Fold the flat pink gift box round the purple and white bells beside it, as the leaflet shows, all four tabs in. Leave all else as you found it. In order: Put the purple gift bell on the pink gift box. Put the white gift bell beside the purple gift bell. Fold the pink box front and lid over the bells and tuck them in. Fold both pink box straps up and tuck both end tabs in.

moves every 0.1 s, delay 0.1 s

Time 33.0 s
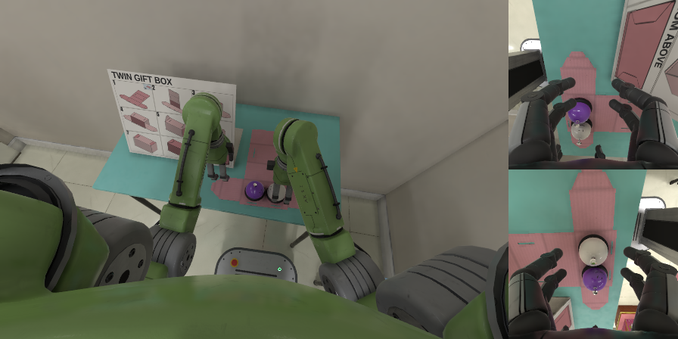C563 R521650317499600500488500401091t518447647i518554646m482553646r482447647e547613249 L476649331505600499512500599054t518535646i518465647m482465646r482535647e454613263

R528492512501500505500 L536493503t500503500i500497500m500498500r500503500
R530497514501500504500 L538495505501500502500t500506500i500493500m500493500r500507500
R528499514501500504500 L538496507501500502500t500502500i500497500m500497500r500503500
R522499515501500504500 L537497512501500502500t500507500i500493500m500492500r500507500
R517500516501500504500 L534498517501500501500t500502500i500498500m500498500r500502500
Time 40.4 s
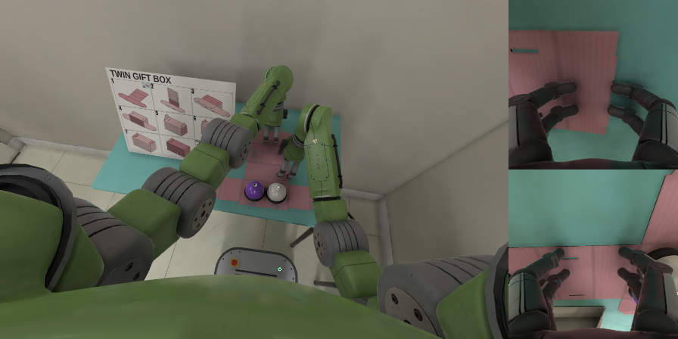C563 R526668344480598502488499401079t518451646i518546647m482547647r482453647e547622267 L515673379499599488512512599043t518530631i518471630m482471630r482529631e483598318

Rt500501500 L499493496
L499489496t500498500
L499487495
L499486494t500501500i500501500m500501500r500498499
Ri500511500 L499485492t500499499i500504499m500504499r500495498
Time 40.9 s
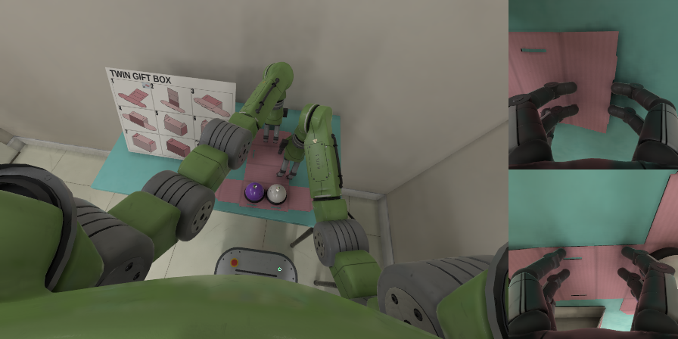C563 R526668344480598502488499401081t518453646i518550647m482547647r482453647e547622267 L515668377499599486512514598043t518530631i518471630m482471630r482530631e482597316

L499484491i500500501m500499500r500499500
Ri500510500 L499484489i500499500r500501500
L498485488r500502501
L498488488i500499500m500499500
Rt500499501i500509500 L499493491
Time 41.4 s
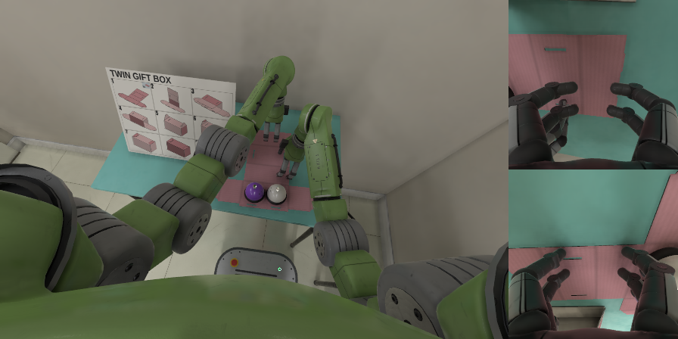C563 R526668344480598501488499401081t518453646i518550647m482547647r482453647e547622267 L515661373499599487512513598042t518529631i518471630m482471630r482528630e481598312

L500497496
Ri500509500
Ri500508500
hold
hold
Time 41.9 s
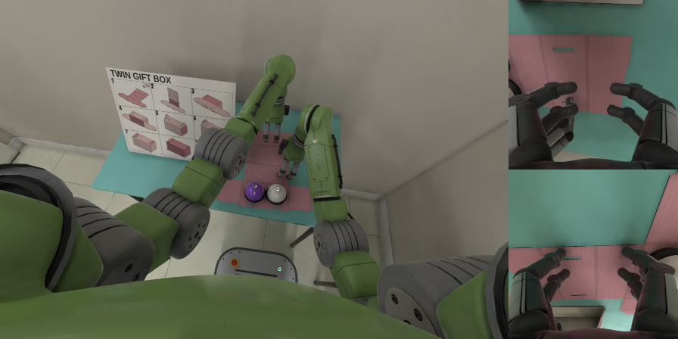C563 R526668344480598502488500401081t518453647i518549646m482547647r482453647e547622267 L515660371499599486512514598042t518529631i518471630m482471630r482529631e481598311

Ri500507500 L499505505
Rt501499499 L500510511
Ri500507501 L500513514501499500500
Ri500507501 L501513514
Ri500506501 L501513514
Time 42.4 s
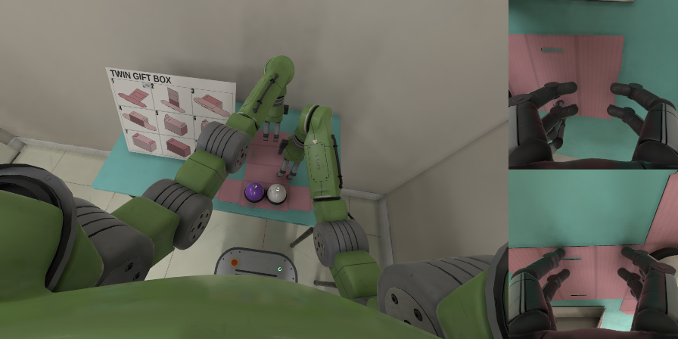C563 R526668344480598502488499401082t519452646i518549646m482547647r482453647e547622267 L515665376499599486511514598042t518529631i518471631m482471630r482529631e482597315

Rt500501500 L501512513502500500500
L501514507
Ri500505501 L500516500
Rt499501500 L499512497
L499507497
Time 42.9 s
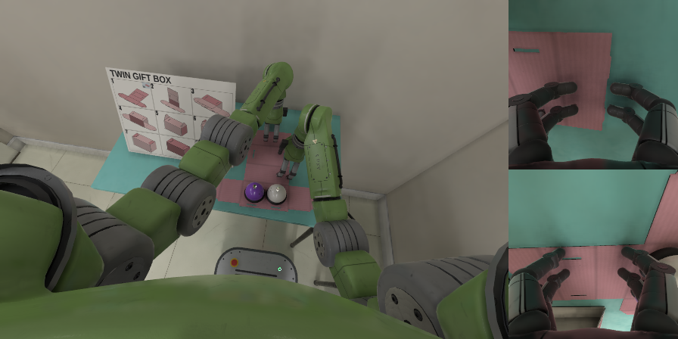C563 R526668344480598502488499401081t519452646i518549646m482547647r482453647e547622267 L515671379499599487511513599042t518529631i518471631m482471630r482529631e483596319

Rt499501501i500504502 L500504498
L500503498
L500502498
Rt500501500i500504501 Lr500501500
L499502498
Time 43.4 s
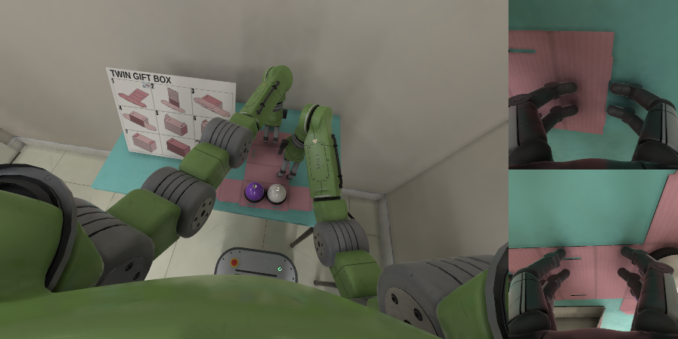C563 R526668344480598502488499401080t518452647i518549647m482547647r482453647e547622268 L515673380499599488511512599042t518529630i518471631m482471630r482528630e483598318

hold
Rt501501500 Lt500500501
Ri500503501 L499502496
L499501495r500502501
L499502494
L499502493
L499502493r500500501
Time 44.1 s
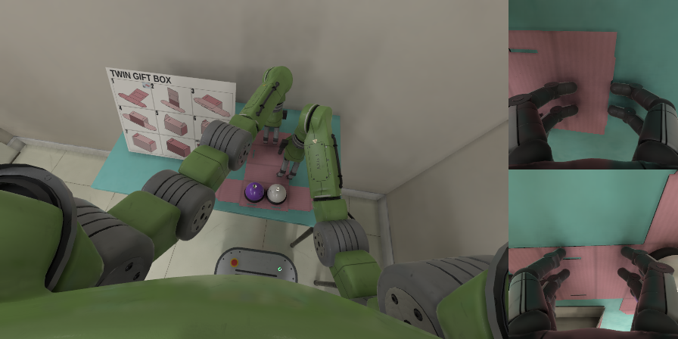C563 R526668344480598502488499401080t519452647i518549647m482547647r482453647e547622268 L515673378499599489511511599042t518529631i518471631m482471630r482530630e482599316

Ri500502500 L499502493
L499501493498500500500t500497500
L499499494497500500500
Ri500501501 L499497494t500495499r500497499
Rt500499500i500500501 L499494494498500501500t500494499
